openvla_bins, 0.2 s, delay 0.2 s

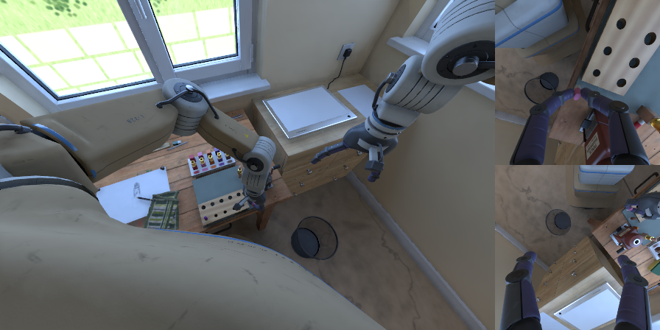R 255 10 441, 0 54 84, -93 -31 20, 126, tips 0 -74 146, 0 74 147. L 23 154 651, 0 53 85, -72 -59 37, 7, tips 0 12 146, 0 -12 147. Base. Camera 675, 0 -54 -84

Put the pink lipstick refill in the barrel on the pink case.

128 128 128 128 128 128 255 128 128 128 128 128 128 125 118 117 128 128 128 0 128 128 128 128 128 128 128 128 128
